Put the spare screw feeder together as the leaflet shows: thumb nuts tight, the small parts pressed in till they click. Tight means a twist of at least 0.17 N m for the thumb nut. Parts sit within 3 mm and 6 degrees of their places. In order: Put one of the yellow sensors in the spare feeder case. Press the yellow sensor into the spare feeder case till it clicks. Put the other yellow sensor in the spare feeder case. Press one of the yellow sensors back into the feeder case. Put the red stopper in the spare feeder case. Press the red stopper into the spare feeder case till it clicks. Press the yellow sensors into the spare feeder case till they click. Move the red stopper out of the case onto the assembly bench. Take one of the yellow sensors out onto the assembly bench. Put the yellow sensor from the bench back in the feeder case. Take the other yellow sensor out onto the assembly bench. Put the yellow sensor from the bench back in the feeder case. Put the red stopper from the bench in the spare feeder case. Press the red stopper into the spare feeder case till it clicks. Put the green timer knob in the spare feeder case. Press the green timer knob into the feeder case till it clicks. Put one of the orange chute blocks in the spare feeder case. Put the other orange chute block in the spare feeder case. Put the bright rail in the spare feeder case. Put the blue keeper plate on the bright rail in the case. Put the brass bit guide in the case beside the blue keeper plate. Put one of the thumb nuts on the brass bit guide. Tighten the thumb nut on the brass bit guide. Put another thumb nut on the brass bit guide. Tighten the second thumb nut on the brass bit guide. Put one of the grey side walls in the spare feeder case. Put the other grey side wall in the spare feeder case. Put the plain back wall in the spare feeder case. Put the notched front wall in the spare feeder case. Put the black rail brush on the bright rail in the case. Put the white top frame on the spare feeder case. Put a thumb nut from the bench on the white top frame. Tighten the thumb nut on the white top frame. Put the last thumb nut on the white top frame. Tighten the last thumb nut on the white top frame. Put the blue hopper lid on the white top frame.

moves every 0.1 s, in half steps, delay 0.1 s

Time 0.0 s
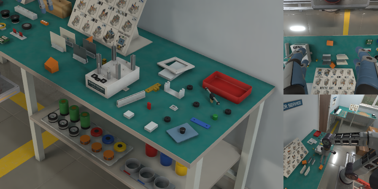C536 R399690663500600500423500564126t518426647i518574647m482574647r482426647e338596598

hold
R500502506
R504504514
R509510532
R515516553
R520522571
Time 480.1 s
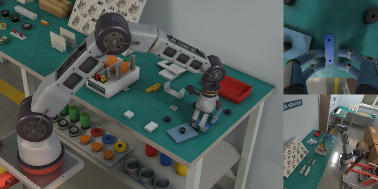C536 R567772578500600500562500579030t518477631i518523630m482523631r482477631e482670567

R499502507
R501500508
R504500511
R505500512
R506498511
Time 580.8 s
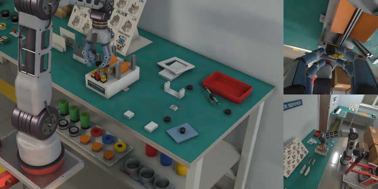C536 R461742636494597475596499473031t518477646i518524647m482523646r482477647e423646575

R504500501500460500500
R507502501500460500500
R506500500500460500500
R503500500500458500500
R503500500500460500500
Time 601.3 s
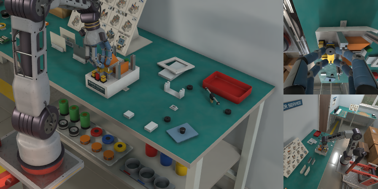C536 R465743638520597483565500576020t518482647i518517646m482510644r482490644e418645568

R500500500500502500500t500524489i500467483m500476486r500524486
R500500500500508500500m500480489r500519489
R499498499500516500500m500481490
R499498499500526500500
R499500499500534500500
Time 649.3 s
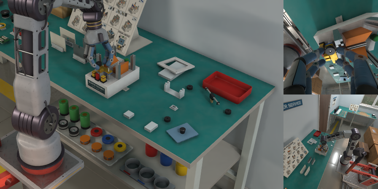C536 R465743637515597479581500558032t518476647i518524646m482523646r482477647e419645571

R504500504500462500500
R503500503500468500500
R501500501500478500500
R500500500500486500500
hold
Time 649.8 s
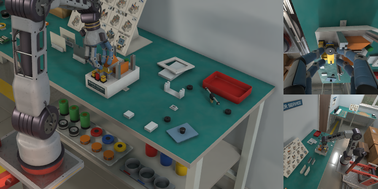C536 R466743637520597483565500576032t518476647i518524646m482523646r482477647e418645568

hold
Rt500502500i500499500m500499500r500502500
Rt500505500i500495500m500495500r500505500
Rt500508500i500492500m500492500r500509500
Rt500505500i500495500m500495500r500505500
Rt501500500i500495500m500495500r500505500
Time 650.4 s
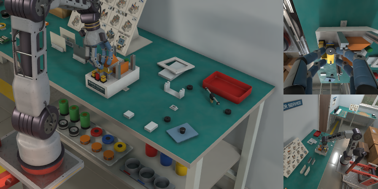C536 R465743637520597483564500577022t518481647i518519647m482518647r482483647e418645568

Rt500505498i500494498m500495498r500505498
Rt500514495i500482493m500484493r500517493
Rt500522491i500471486m500474487r500526487
R500500500500502500500t500524489i500468483m500475486r500525486
R499500501500506500500t500524489i500467483m500480489
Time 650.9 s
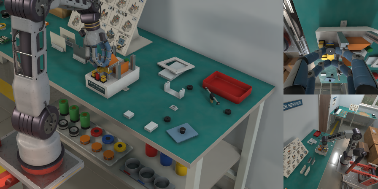C536 R465743637520597483564500576018t518483647i518517646m482506642r482495642e418645568

R497500500500512500500
R499500499500522500500
R499500499500530500500
R499498499500536500500
R496498499501540499500
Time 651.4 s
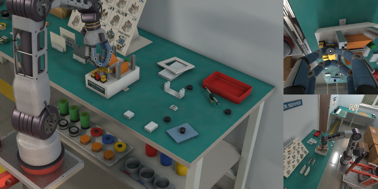C536 R465743637517597480576500565018t518483647i518517646m482505642r482495642e419645570

R496500499501542499500
R496500499500542500500
R497500500500540500500
R497500500500540500500
R496500499500540500500
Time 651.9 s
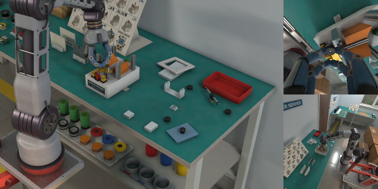C536 R464743636510597476594500535018t518483647i518517646m482505642r482495642e421646573

R494500500500542500500
R494500500500542500500
R496500502500540500500
R496500502500540500500
R494500500501540499500
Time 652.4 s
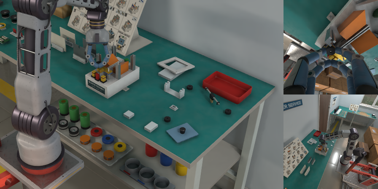C536 R462743636500596474600500501018t518483647i518517646m482505642r482495642e422646575

R494500500501542499500
R494500500500540500500
R496500502500540503500
R496500502501540501500
R496500502500540500500
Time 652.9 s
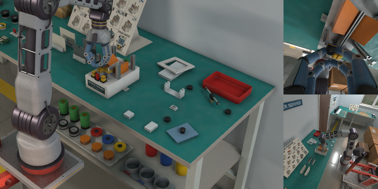C536 R461743636491597476594500466018t518484647i518517646m482505642r482495642e423646575

R496500502500540500500
R497500503500540500500
R497500503500536500500
R497500503500528500500
R497500500500518500500
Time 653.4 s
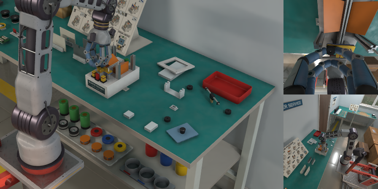C536 R460743637484597479578499438018t518484647i518517646m482505642r482495642e424646575

R499500499500510500500
R500500500
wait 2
Rt500512495i500482493m500490495r500511495
Rt501500500i500499500m500499500r500501500
Rt500499500i500501500m500501500r500499500
hold
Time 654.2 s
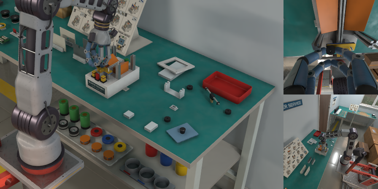C536 R460743637483597480574499433022t518481647i518519647m482507643r482493643e424646575

Rt500500499m500500499r500500499
Ri500501500m500501500r500499500
Rt500496499i500505500m500505500r500495500
Rt500494500i500507500m500511502r500488502
Ri500508500m500512503r500487503
Rt500499500i500506500m500510503r500489503
Ri500504500m500506502
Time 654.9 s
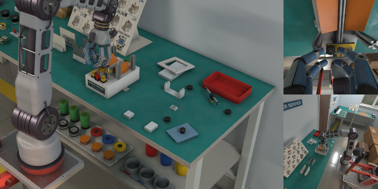C536 R460743637483597480574499433035t518475646i518526646m482519645r482480645e424646575

Rt500501500m500504501
Rr500498501
hold
Ri500500501
Ri500499501
R500500500500494500500
R501502499500488500500i500499501
R501502499501478501500i500498500
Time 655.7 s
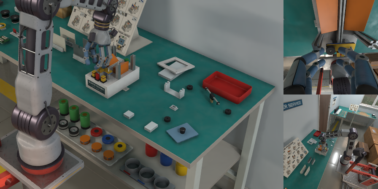C536 R460743637484597480576499435035t518476646i518527647m482523646r482477647e424646575

R504502498501470501500
R504502498500462500500
R504502498500460500500i500499500
R503502500499460501500i500499500
R504502498499460501500
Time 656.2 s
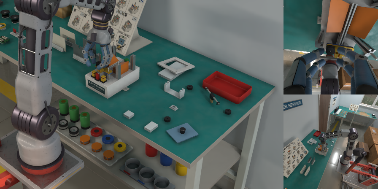C536 R461743636490597477591499458033t518476646i518525647m482523646r482477647e423646575

R506502500500458500500
R504502498500458500500
R503500500500460500500
R503500500500460500500
R506500500500460500500
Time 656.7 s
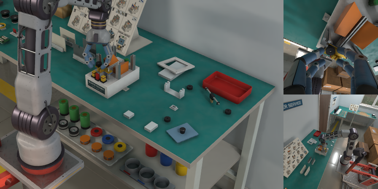C536 R462743636498597474600500492032t518476646i518524647m482523646r482477647e422646575

R506500500500460500500
R504500501500460500500i500499500
R504500501500460500500
R504502501500460500500
R504500501500460500500
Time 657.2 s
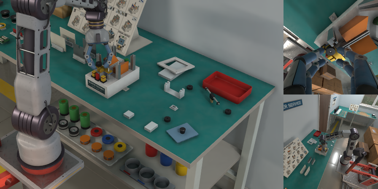C536 R464743636507597475596500527031t518476646i518524647m482523646r482477647e421646573

R504500501500460500500
R503498500500460500500
R504498501500460500500
R503500503500460500500
R504500504500462500500
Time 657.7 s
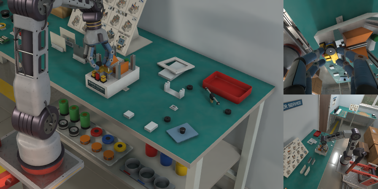C536 R465743637515597479581500558031t518476646i518524647m482523646r482477647e419645570

R502500504500464500500
R501500501500472500500
R501500501500482500500
R501498501500492500500
hold
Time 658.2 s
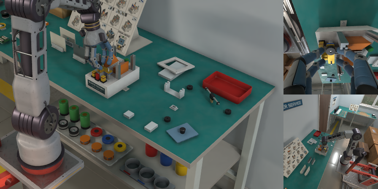C536 R465743637520597483565500576031t518476646i518524647m482523646r482477647e418645568

hold
hold
Rt500503500i500497500m500498501r500504500
Rt500506500i500493500m500494501r500506500
Rt500509500i500490500m500491500
Rt500504500i500495500m500494500r500506500
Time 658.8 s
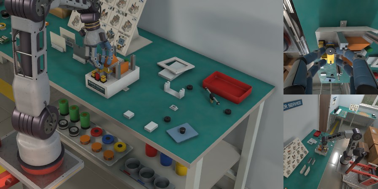C536 R465743638520597483565500576022t518481647i518519647m482518647r482481647e418645568

Rt500501500i500499500r500503500
R500502500t500509496i500487494m500489495r500512495
Rt500518492i500475488m500478489r500522489
Rt500523489i500467483m500472484r500528484
R500500500500502500500i500469484m500480489r500520489
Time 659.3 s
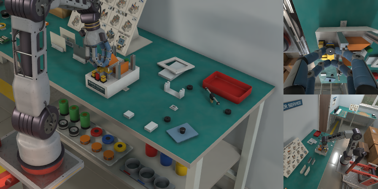C536 R465743638520597483565500576018t518483646i518517646m482505642r482494642e418645568

R500500500500508500500t500523489i500468483r500520489
R499500499500516500500
R499500499500526500500i500468484
R497500497500534500500
R497500497500540500500
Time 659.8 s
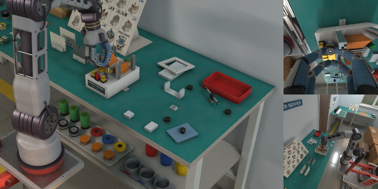C536 R465743637517597480576500565018t518483646i518517646m482505642r482495642e419645570

R497500497500540500500
R496500499500540500500
R496498499500540500500
R496498499500542500500
R496500499500540500500
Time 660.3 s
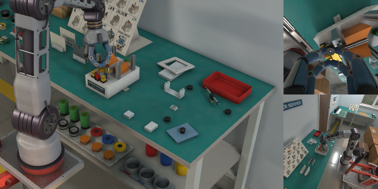C536 R464743636509597476594500534018t518483646i518517646m482505642r482495642e421646573

R496500499500540500500
R496500499500540500500
R496500499500540500500
R496500499500540500500
R496500499500540500500
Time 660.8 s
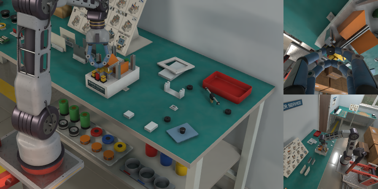C536 R462743636500597474600500500018t518483646i518517646m482505642r482495642e422646575

R494500500500540500500
R494500500500540500500
R494500500500540500500
R496502502500540500500
R496502502500540500500
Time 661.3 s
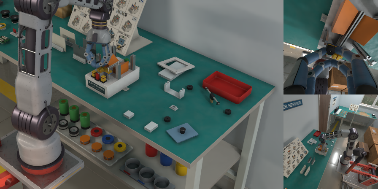C536 R461743636492597476594499466018t518483646i518517646m482505642r482495642e423646576

R496502502500540500500
R496502502500540500500
R496502502500540500500
R496500502500532500500
R497500500500522503500
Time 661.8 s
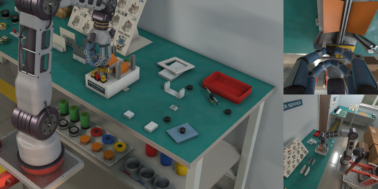C536 R460743637485597480578499437018t518483646i518517646m482505642r482495642e424646575

R499500501500514503500
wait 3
Rt500512495i500483493m500490495r500510495
Rt500501500i500499500m500499500r500501500
R500500500500500500500t500499500i500501500m500501500r500499500
hold
Rt500499500
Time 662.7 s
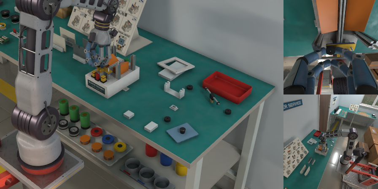C536 R460743637483597481574500433022t518481647i518519646m482507643r482493643e424646575

Ri500501500m500501500r500499500
Rt500495499i500504500m500505500r500495500
Rt500494499i500506500m500511502r500489502
Rt500496500i500506500m500513503r500488503
Ri500506500m500511503r500489503
Rt500501501
Rr500496501
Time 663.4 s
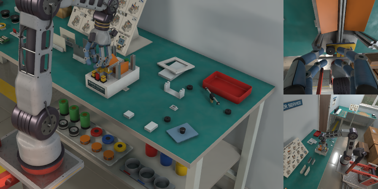C536 R460743637483597481574500433034t518475646i518525646m482521645r482480646e424646575

Ri500501501m500502501
hold
Ri500500501
Ri500500501
R501502499500494500500i500499501
R501502499500488500500
R501502499500478500500i500499500
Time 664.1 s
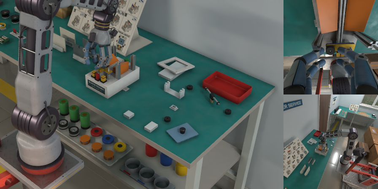C536 R460743637484597480576499436033t518476647i518525647m482523647r482477646e424646575

R503502500500470500500
R503502500500462500500i500499500
R503504500500460500500
R504504498500460500500
R504504498500460500500
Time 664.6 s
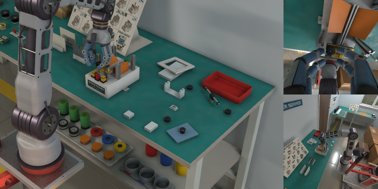C536 R461743636491597476592499461032t518476647i518524646m482523647r482477646e423646576

R504502498500458503500
R504502498499458501500
R504502498500460500500
R504500501500460500500
R504500501500460500500
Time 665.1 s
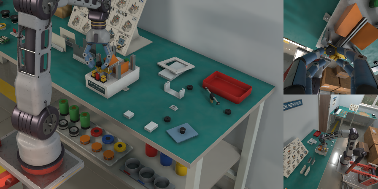C536 R462743636500597474600499496032t518476647i518524647m482523647r482477646e422646575

R504500501500460500500
R504500498500460500500
R506500500500460500500
R504500501500460500500
R503500503500460500500
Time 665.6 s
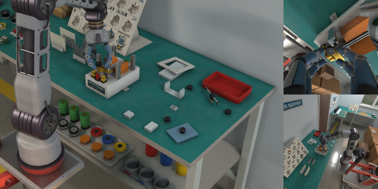C536 R464743636508597475595499530032t518476647i518524647m482523647r482477646e421646573

R503500503500460500500
R504500501500460500500
R503500503500460500500
R503500503500460500500
R503500503500462500500
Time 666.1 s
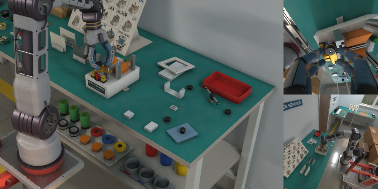C536 R465743637516597480579500561032t518476647i518524647m482523647r482477646e419645571

R501500501500464500500
R501500501500472500500
R501498501500482500500
R503500500500492500500
hold
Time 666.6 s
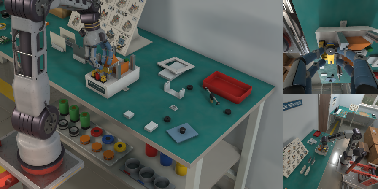C536 R465743637520597483565500576032t518476647i518524647m482523647r482477646e418645568

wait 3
Rt500502500i500498500m500498500r500501501
Rt500506500i500494500m500495500r500504501
Ri500491500r500508500
Rt500505500i500494500m500495500r500506500
Rt500501500i500499500m500495500r500506500
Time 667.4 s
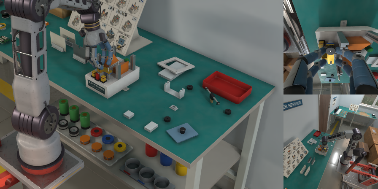C536 R466743637520597483565500576022t518481647i518519647m482519647r482483647e418645568

Rm500495500r500504500
Rt500506498i500491497m500495498r500506498
Rt500515494i500478491m500484492r500516492
Rt500522490i500468484m500474486r500526485
Rt500524488i500466482m500476486r500525485
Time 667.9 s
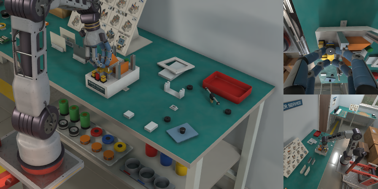C536 R466743637520597483565500576018t518483646i518517647m482506642r482495642e418645568

Rt500524489m500481490r500520489
R500500500500504500500
R499498499500510500500t500523489
R499498499500522500500
R499498499500532500500
R497500497500538500500
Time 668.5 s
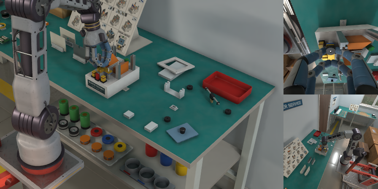C536 R465743637518597481572500569018t518483646i518517647m482506642r482496642e419645570

R497498497500540500500
R496498499500540500500
R496500499500540500500
R496500499500540500500
R496498499501540501500
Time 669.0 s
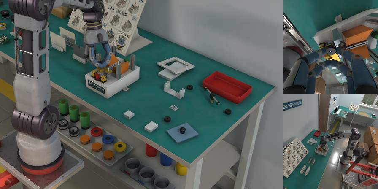C536 R464743636511596476591500541018t518483646i518517647m482506642r482496642e420646573

R496498499500540500500
R497498500500540500500
R497500500500542500500
R496500499500542500500
R494500500500540500500
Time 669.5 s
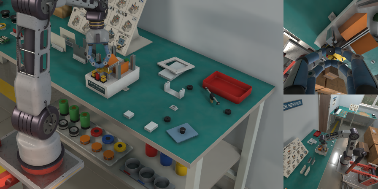C536 R463743636502597474600500507018t518483646i518517646m482506642r482496642e422646575

R494500500500540500500
R494500500500540500500
R494500500500540500500
R496502502500540503500
R496502502500542503500
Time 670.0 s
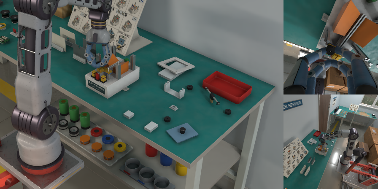C536 R461743636494597475596499473018t518483646i518517646m482506642r482496642e423646575

R496502502499542501500
R496500504500540500500
R496500504500538500500
R496502504501536501500
R497502503501528501500i499468484m500481489
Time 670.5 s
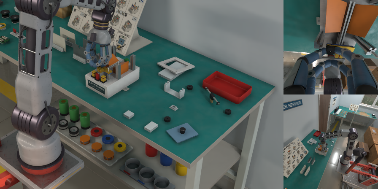C536 R460743637486597478581499442018t518483646i518516646m482506642r482496642e424646575

R499502501500518500500
R499502501500510500500
hold
hold
Rt501518492i499475489m500485492r500515492
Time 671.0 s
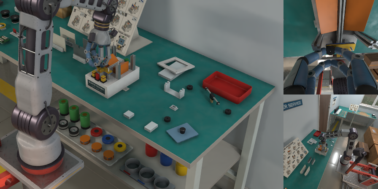C536 R460743637484597481574499432018t518483646i518516646m482506642r482495642e424646575

Rt500506498i500491498m500495498r500505498
Rt500499500i500500501m500501500r500499500
Ri500501500
R500502500
Rt500500499i500501500m500501500r500500499
Rt500497500i500503500m500502500r500498500
Rt500494500i500506501m500509502r500490502
Ri500507501m500512503r500487503
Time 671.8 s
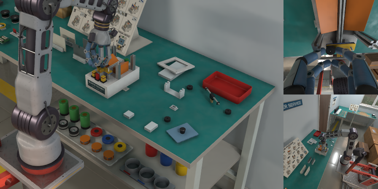C536 R460743637483597481574499433026t518478647i518520646m482510643r482491643e424646575

Rt501498500i500508501m500511503r500487503
Rt501501500i500508501m500508502
Ri500507501r500495501
Ri500506501r500497501
hold
Rm500501500
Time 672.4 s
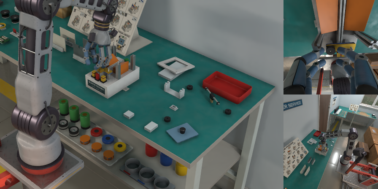C536 R460743637483597481574499433033t519477647i518526646m482523646r482477647e424646575

hold
Ri500503501
hold
R500502500499496501500
R501502499499492501500i500502501
R501502499500482500500i500502502
R501502499500472500500
R503502500501464501500i500501501
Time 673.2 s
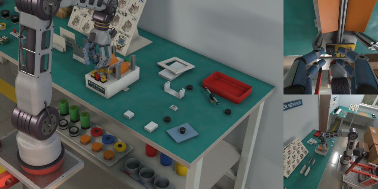C536 R460743637485597479579499439034t519477647i518526647m482523646r482477647e424646575

R504504498501460501500
R504504498500460500500
R504502498499458501500i500500501
R506502500499458501500
R506502500500458500500i500499501
